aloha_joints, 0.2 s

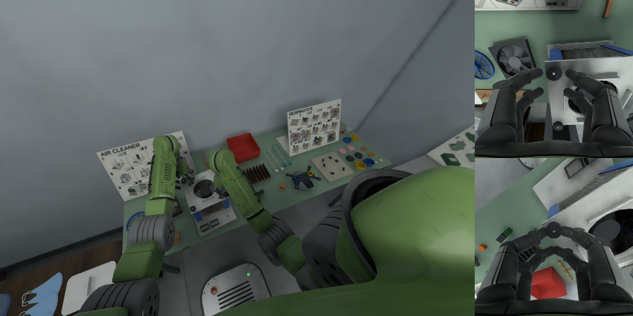R joints -15 -13 45 80 123 140 76, 465 -107 172, 7 -3 -100, 44 90 0, 16, tips 17 -15 146, 18 17 145, -18 5 145, -18 -5 145. L joints -13 21 33 48 132 133 -125, 575 76 174, -7 0 -100, 0 -100 0, 35, tips 18 26 146, 18 -25 146, -18 -25 147, -18 25 147. Torso joints 843. Base. Head -21 52. Camera 105 -27 883, 58 -22 -79, -35 -94 0
[-0.233, 0.363, 0.572, 0.834, 2.310, 2.314, -2.183, 0.28, 0.018, 0.026, 0.146, 0.018, -0.025, 0.146, -0.018, -0.025, 0.147, -0.018, 0.025, 0.147, -0.263, -0.228, 0.791, 1.394, 2.152, 2.439, 1.332, 0.13, 0.017, -0.015, 0.146, 0.018, 0.017, 0.145, -0.018, 0.005, 0.145, -0.018, -0.005, 0.145, 0.843, 0.000, 0.000, 0.000, -0.360, 0.901]

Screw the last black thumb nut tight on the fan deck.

[-0.232, 0.366, 0.560, 0.835, 2.320, 2.299, -2.173, 0.28, 0.018, 0.026, 0.147, 0.018, -0.026, 0.146, -0.018, -0.025, 0.146, -0.018, 0.025, 0.147, -0.264, -0.230, 0.787, 1.390, 2.145, 2.437, 1.488, 0.01, 0.019, 0.015, 0.129, 0.018, -0.025, 0.118, -0.018, -0.035, 0.113, -0.018, 0.034, 0.114, 0.847, 0.000, 0.000, 0.000, -0.359, 0.901]
